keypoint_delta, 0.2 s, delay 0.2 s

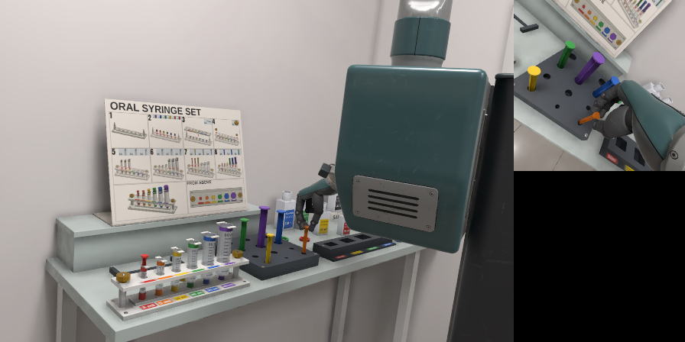R 165 300 1115, -1 100 0, -73 -1 68, 6, tips 14 36 125, 25 57 126, 6 57 125, -10 40 63, -21 39 57. Base. Camera 411, 1 15 99, 100 -10 0

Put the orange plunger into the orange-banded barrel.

R453445485495500505504500497t503511497i498493498m500495498r500500496l500501497 B500500500
